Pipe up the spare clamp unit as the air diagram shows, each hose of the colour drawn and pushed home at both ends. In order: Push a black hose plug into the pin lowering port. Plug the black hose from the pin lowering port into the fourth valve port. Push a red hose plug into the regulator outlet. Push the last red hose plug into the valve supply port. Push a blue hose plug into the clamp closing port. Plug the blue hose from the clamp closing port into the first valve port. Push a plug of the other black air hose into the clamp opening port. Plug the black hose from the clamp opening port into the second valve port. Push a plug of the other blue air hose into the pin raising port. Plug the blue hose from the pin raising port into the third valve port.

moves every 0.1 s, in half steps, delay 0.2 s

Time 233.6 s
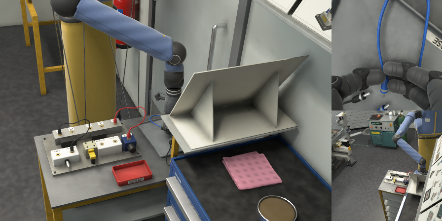C535 R527774607506600495555501583000t500486658i515504659m485512660e424641616

hold
R500498502
hold
R500494502t500507496i500497498m500494497
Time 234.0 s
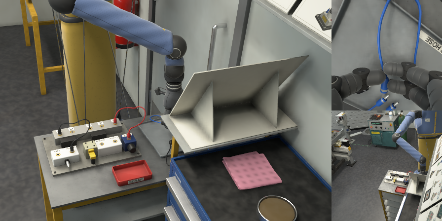C535 R527769607506600495555501583000t500486658i515504659m485512660e423639615

R502484502t500508496i500496498m500493497
R504470502
R508454500500502500500t500506497i500497499m500494498e504476498
R510442498500504498500t500504498i500498500m500496499e504470496
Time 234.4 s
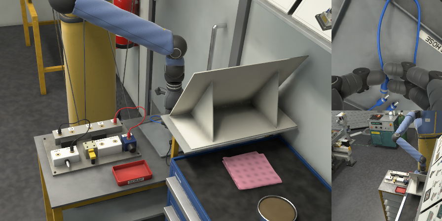C535 R527768607506600495555501583000t500487659i515504659m485512660e423638615

R512426497498510496500t500503498i500499500e496466494
R514414497498516496500e492464494
R518396493498524492500e484456493
R520386495498530490500t500505497i500497498m500495497
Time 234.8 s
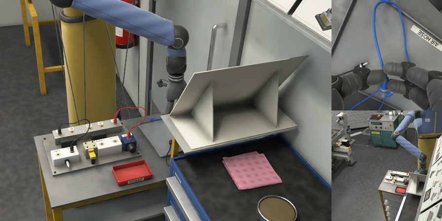C535 R529757606507600494558501581000t500487659i515504660m485512661e422632614

R520372495497538486500
R522364493497544482500t500506497m500494498
R516366489499552478500e460458492
R507372486499560476500t500504498i500499499m500496499
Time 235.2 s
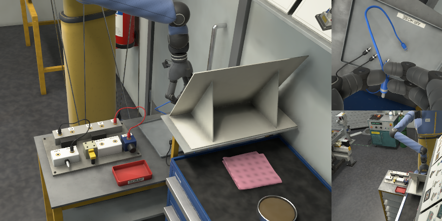C535 R533733604513599490575497566000t500487659i515504660m485512660e417622612

R495384482501566472500i500498499
R485400477503568468500m500495498
R469416467504568464500t500505497
R456430464506568462500t500506496i500497498m500494497
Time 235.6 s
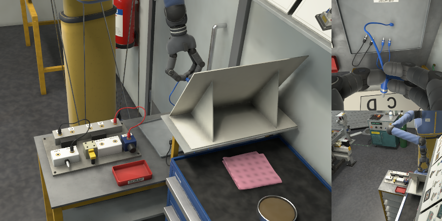C535 R535706601525595481594481530000t500487659i515504660m485512661e407613610

R442444456510568458500e384510501
R432454451512566455500
R417466444514564453500
R407478440518562451500t500504498i500499499m500496498e345544525
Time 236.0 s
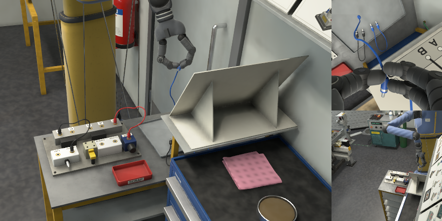C535 R528692594537588470590458487000t500487659i515504660m485512661e386613610

R401492434520560449500e337548535
R397498428522558447500e338546547
R397502428522554445500e342542557
R397502426524550443500e347536565
